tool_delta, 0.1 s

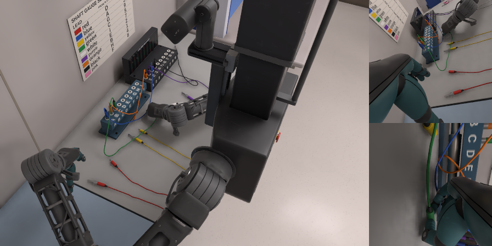R -85 1144 1062, 7 62 78, -100 -1 9, 1, tips 18 34 106, 21 57 107, 6 43 72, -10 40 64. L -314 922 573, 0 100 0, -10 0 -100, 96, tips 15 12 123, 21 -106 124, 4 -106 125, -13 -107 122. Base. Camera 1148, 3 76 65, 100 -3 0

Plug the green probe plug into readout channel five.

R500499499500500499499t502514492i501486492m500500497r500500497 L500501500 B500500500
